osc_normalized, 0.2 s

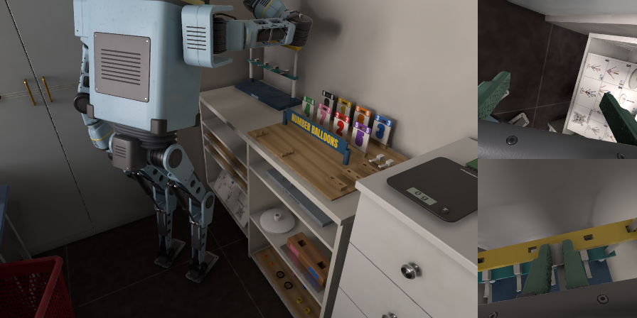R 600 -266 1110, 59 -36 -72, -51 -86 1, 15. L 132 297 441, 55 -22 -80, 66 -48 58, 110. Base. Camera -882 -819 1435, 74 39 -55, 45 -89 -3

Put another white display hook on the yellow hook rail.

[0.185, 0.212, 0.033, 0.000, 0.000, 0.000, 1.00, 0.000, 0.000, 0.000, 0.000, 0.000, 0.000, -1.00, 0.000, 0.000, 0.000]
